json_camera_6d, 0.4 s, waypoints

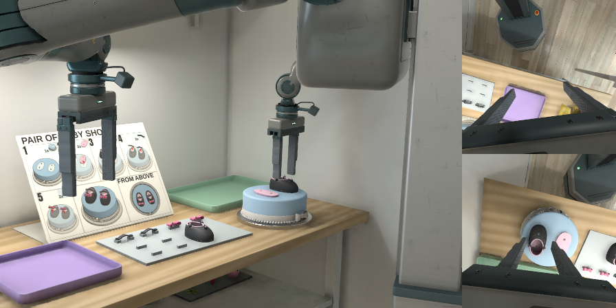R 159 55 1924, -3 98 20, -62 14 -77, 66. L -265 51 1213, -2 98 19, -33 17 -93, 128. Base. Camera 549, 2 -98 -19
{"right": {"position": [0.159, 0.055, 1.924], "rotation": [0.783, 0.147, -0.604, -0.621, 0.136, -0.772], "gripper": 0.066}, "left": {"position": [-0.265, 0.051, 1.213], "rotation": [0.944, 0.077, -0.321, -0.330, 0.169, -0.929], "gripper": 0.128}, "base": [0.000, 0.000, 0.000]}

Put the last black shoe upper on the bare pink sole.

{"right": {"position": [0.048, 0.074, 1.814], "rotation": [0.747, 0.143, -0.650, -0.665, 0.131, -0.735], "gripper": 0.066}, "left": {"position": [-0.265, 0.052, 1.213], "rotation": [0.944, 0.077, -0.321, -0.330, 0.171, -0.929], "gripper": 0.128}, "base": [0.000, 0.000, 0.000]}
